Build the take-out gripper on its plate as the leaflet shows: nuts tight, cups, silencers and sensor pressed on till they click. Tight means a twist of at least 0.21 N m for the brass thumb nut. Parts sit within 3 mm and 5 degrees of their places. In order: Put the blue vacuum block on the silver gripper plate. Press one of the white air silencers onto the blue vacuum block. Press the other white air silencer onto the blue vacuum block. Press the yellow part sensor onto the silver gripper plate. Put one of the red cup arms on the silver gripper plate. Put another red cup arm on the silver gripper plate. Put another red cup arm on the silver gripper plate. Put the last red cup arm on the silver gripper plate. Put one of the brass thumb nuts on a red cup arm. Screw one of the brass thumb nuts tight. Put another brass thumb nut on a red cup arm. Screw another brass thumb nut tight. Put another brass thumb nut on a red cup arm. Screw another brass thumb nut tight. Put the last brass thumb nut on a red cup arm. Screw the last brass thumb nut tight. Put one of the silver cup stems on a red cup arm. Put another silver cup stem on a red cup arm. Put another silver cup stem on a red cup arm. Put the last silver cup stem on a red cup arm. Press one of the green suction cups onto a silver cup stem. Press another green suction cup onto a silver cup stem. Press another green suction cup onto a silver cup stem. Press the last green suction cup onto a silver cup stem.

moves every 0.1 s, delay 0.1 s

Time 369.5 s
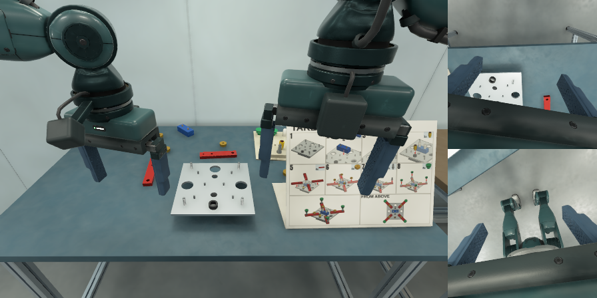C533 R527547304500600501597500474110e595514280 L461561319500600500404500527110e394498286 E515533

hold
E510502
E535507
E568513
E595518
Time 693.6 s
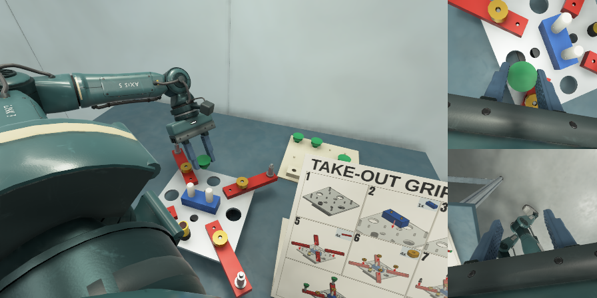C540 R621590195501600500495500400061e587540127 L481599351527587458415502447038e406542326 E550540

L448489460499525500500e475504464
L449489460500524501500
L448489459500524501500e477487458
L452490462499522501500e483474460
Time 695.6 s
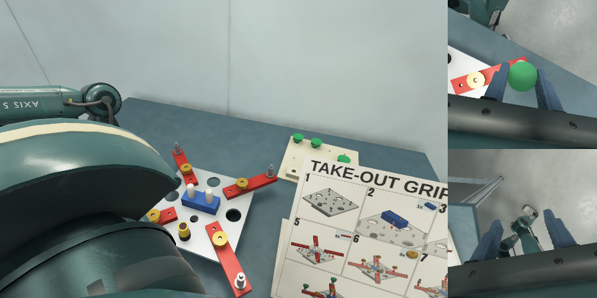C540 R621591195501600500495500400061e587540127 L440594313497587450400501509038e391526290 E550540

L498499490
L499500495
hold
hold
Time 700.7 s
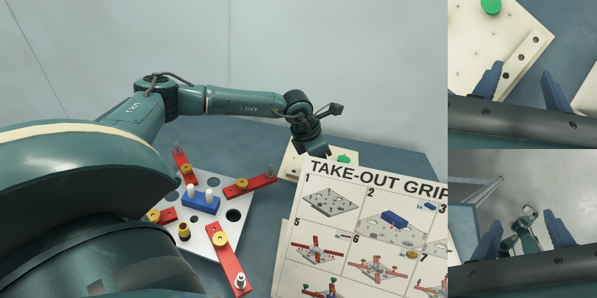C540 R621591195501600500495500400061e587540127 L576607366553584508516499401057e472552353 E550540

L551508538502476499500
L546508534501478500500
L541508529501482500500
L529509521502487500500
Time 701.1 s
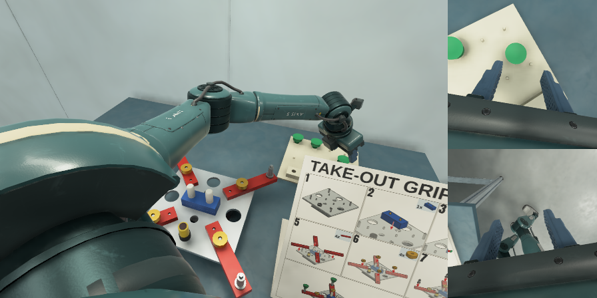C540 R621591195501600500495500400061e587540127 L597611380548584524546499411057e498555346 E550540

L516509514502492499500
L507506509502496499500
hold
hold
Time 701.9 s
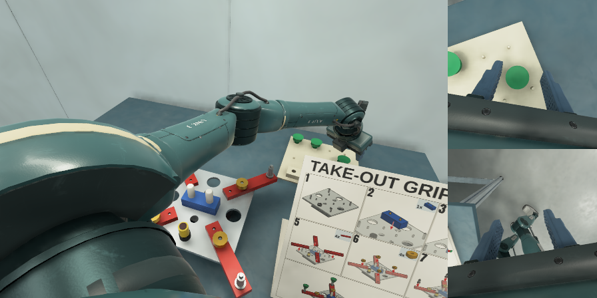C540 R621591195501600500495500400061e587540127 L601616385547583530553501415057e506557341 E550540

L498522501
L499519501
L499514501
L500506500
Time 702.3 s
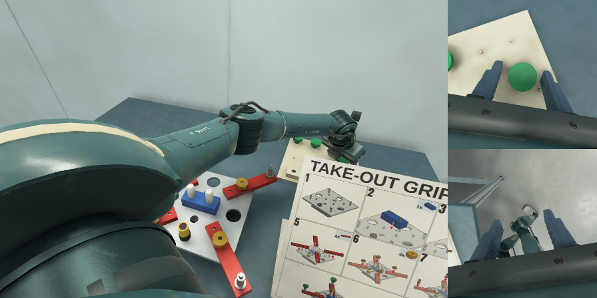C540 R621591195501600500495500400061e587540127 L601624385547583530552501415057e507561339 E550540

L500502500
L500500500
L500500500500499500460
L500500500500499500460
L500500500500500500460
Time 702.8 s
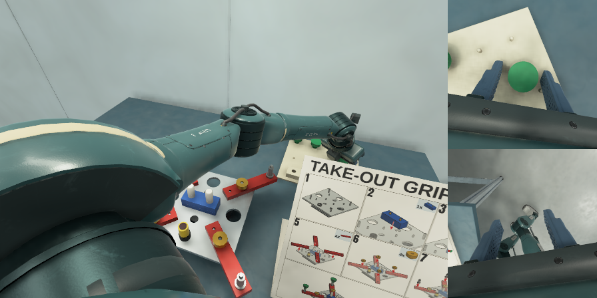C540 R621591195501600500495500400061e587540127 L601625385547583530553501415052e508561339 E550540

L500500500500500500460
L500500500500500500460
hold
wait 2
L500496501
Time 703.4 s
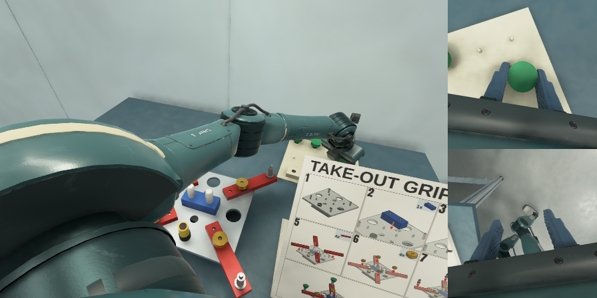C540 R621591195501600500495500400061e587540127 L601625385547583530553501415038e508561339 E550540

L500491501
L499485501500500501500
L499479500
L499467499500501500500
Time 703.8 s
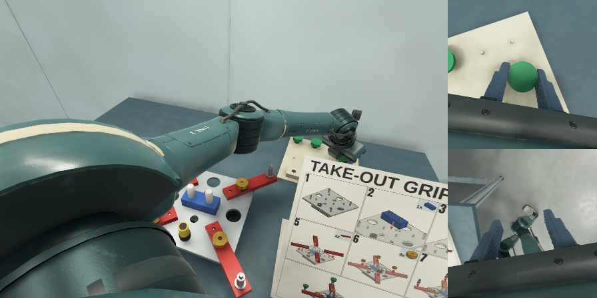C540 R621591195501600500495500400061e587540127 L601620385546583530553501415038e506558341 E550540

L496456498500503500500
L487449495500510500500
L476448492499517500500
L462456489499526500500
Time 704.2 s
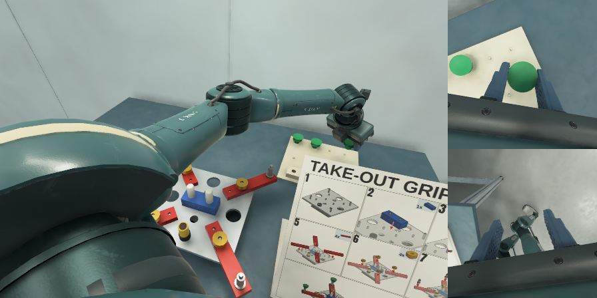C540 R621591195501600500495500400061e587540127 L596600384549583525544502410038e494549349 E550540

L453466486499534500500
L446476482499539500500
L443483479499542501500
L441486476499544501500
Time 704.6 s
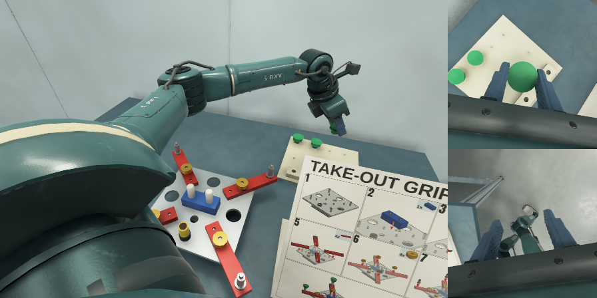C540 R621591195501600500496500400061e587540127 L575586377555583498494501400038e471547354 E550540

L440488472499546500500
L442489469499547500500
L445489467499547501500
L450490464499547501500
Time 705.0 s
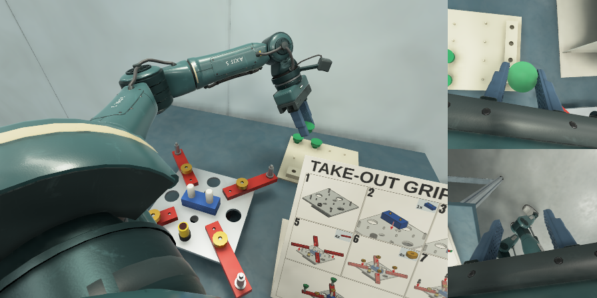C540 R621591195501600500495500400061e587540127 L549580364541584464432501427038e458546354 E550540

L454490461499547501500e491495499
L459489457499547501500e497495500
L463488455499547501500e500497500
L468488452499547501500e506496501
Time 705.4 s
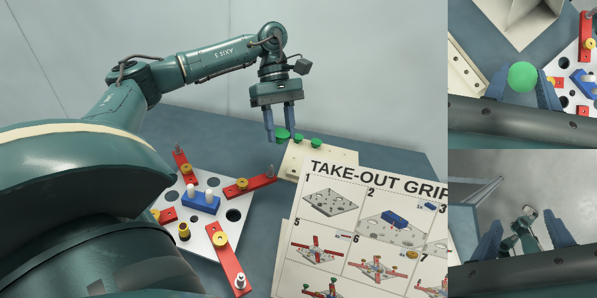C540 R621591195501600500495500400061e587540127 L529575346507584446401501489038e456544353 E550540

L474487450499546500500e510487502
Re500500500 L479487448499546500500e516477502
Re500502500 L482487445499546501500e523470502
L488487444499545501500e534465499
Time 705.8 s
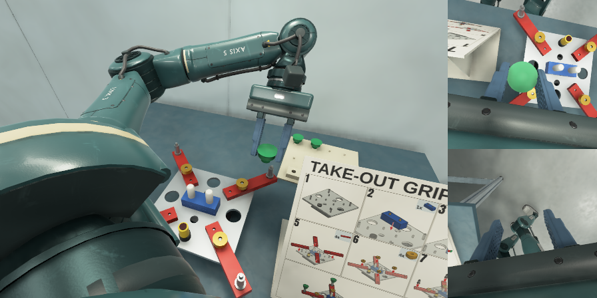C540 R621591195501600500496500400061e587540127 L518570324470584455417500555038e462536354 E550540

L492488444499544500500e542461495
L496496444499542500500e550459489
L498506446499540501500e557468485
L499520457499532501500e554491485
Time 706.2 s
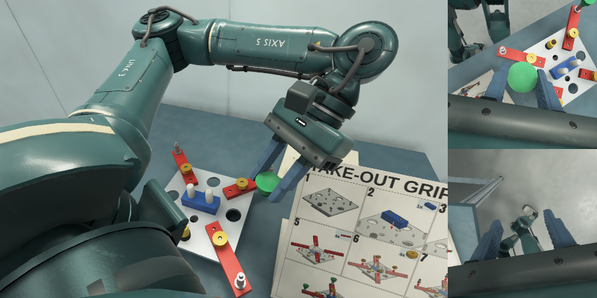C540 R621591195501600500495500400061e587541127 L514567300448584483468500595038e484519350 E550540

L499533469498522500500e542509489
L499542482498512500500e527519495
L500544492e515523499
L500535497e507520501
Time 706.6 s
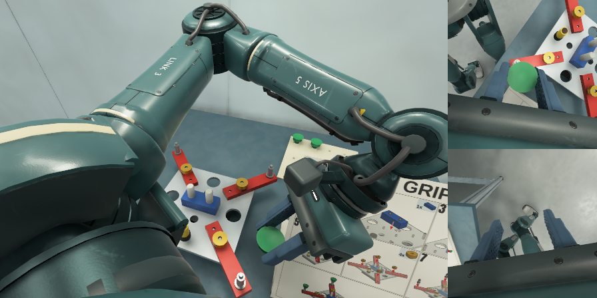C540 R621591195501600500495500400061e587541127 L514579290444583497496501600038e496523347 E550540

L499524499500500499500e503512501
L500516500
L500512500
L501508500
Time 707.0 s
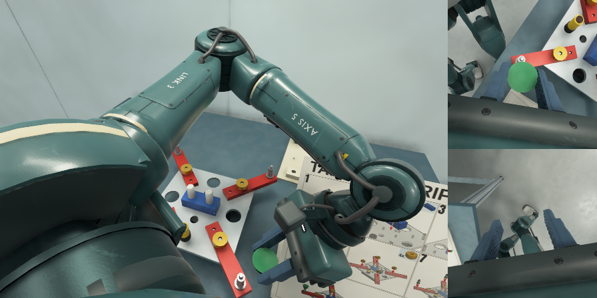C540 R621592195501600500495500400061e587541127 L513592289445583497496501600038e498531347 E550540

L501505500
hold
L500501500
hold
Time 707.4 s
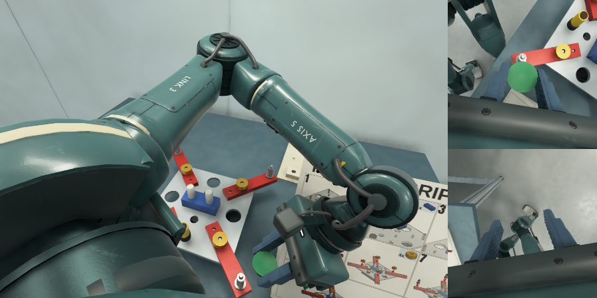C540 R621592195501600500495500400061e587541127 L514594289445583497496501600038e498532347 E550540

hold
L494500500
L489500500
L484501500
